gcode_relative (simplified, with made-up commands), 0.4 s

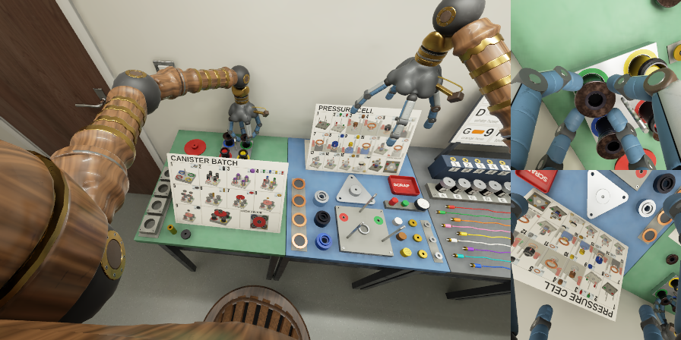R 750 -215 1236, 0 0 -100, 0 100 0, 195, tips 0 -110 179, 109 0 179, 0 109 179, -109 0 179. L 794 293 937, -15 -11 -98, -78 -59 19, 49, tips 0 32 180, 35 0 180, 0 -36 180, -36 0 180. Base. Camera 108 23 1715, 54 18 -82, 31 -95 0

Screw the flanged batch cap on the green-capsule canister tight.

T2 G91 G1 X0.0 Y0.0 Z0.0 A0.0 B0.0 C0.0 S22.0
T2 M100 (thumb) 0.0 -19.5 -11.5
T2 M100 (index) -31.8 -0.1 -18.8
T2 M100 (middle) -0.3 31.9 -18.0
T2 M100 (ring) 32.3 0.0 -18.5
